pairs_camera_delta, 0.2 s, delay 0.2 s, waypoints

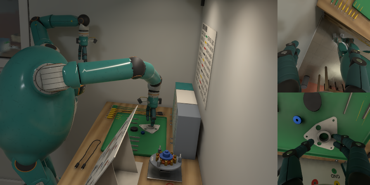R 67 155 1607, -7 94 34, -16 -34 93, 51, tips 0 -35 145, 12 34 147, -12 34 147. L -336 -196 1787, -7 95 31, 34 32 -89, 126, tips 0 75 145, 12 -74 147, -12 -74 147. Base. Camera 691, 7 -95 -31

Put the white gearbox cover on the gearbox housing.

R: position x=-2 y=+24 z=+8 rotation rx=+0.0 ry=+0.6 rz=+0.1 grip=+1 thumb thumb_x=+0 thumb_y=+0 thumb_z=+0 index index_x=+0 index_y=+0 index_z=+0 middle middle_x=+0 middle_y=-1 middle_z=+0 | L: position x=+0 y=+0 z=+0 rotation rx=-0.3 ry=-0.1 rz=+0.2 | base forward=+0 left=+0 turn_left=+0.0
